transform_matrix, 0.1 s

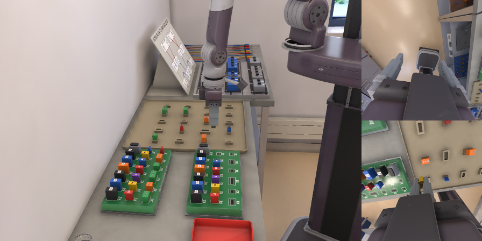R 326 -361 104, -1 -1 -100, -87 -49 1, 12. L 523 195 193, 0 0 -100, 0 -100 0, 94. Base. Camera 1205 176 644, -70 -54 -46, -59 81 -4
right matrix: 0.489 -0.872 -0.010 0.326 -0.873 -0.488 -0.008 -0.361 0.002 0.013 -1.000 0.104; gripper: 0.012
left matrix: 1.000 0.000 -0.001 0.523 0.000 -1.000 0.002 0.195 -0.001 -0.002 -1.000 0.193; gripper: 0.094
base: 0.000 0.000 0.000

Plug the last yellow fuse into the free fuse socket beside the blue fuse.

right matrix: 0.488 -0.873 -0.002 0.368 -0.873 -0.488 0.000 -0.331 -0.001 0.002 -1.000 0.105; gripper: 0.000
left matrix: 1.000 0.000 -0.002 0.523 0.000 -1.000 0.002 0.195 -0.002 -0.002 -1.000 0.193
